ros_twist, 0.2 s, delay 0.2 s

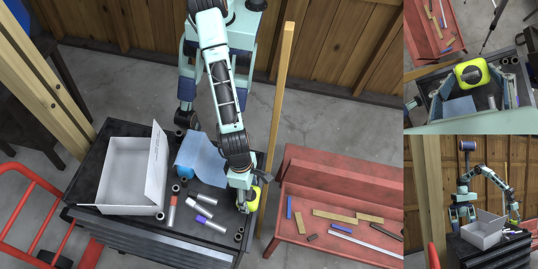R 616 264 61, 2 25 -97, 100 -6 1, 93. Camera 1037 235 984, -54 -16 -82, -27 96 -1

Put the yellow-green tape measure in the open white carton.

twist: {linear: {x: 0.010, y: -0.117, z: 0.195}, angular: {x: 0.00, y: 0.00, z: 0.00}}
gripper: {position: 0.083}
